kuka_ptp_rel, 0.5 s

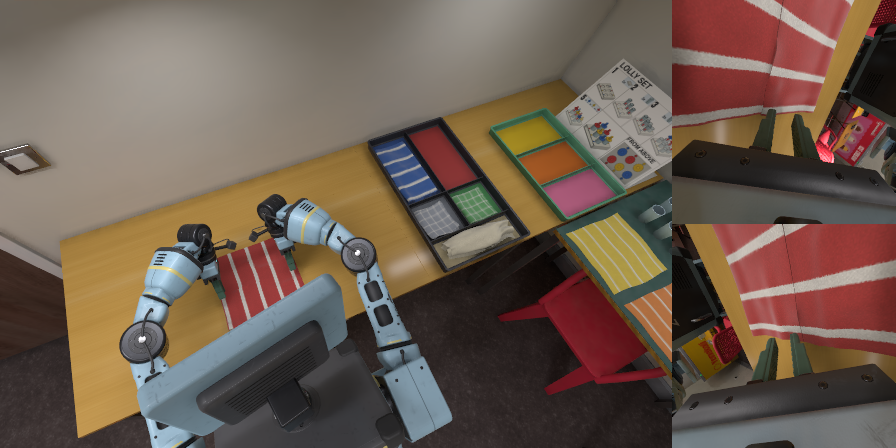R joints 130 11 -105 51 -52 113 -48, 543 -118 865, -61 0 -79, 79 0 -61, 19. L joints 130 10 -106 51 -51 112 -48, 542 115 867, -62 0 -79, -79 0 62, 23. Torso joints 299. Base. Camera 126 -46 1943, 41 -22 -89, -41 -91 4

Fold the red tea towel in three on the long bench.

R: PTP_REL {A1 5.96, A2 5.31, A3 0.76, A4 12.10, A5 -4.63, A6 -9.27, A7 4.22}
R: GRIP(30.6)
L: PTP_REL {A1 5.72, A2 4.51, A3 1.15, A4 10.53, A5 -4.87, A6 -8.49, A7 3.77}
L: GRIP(32.9)
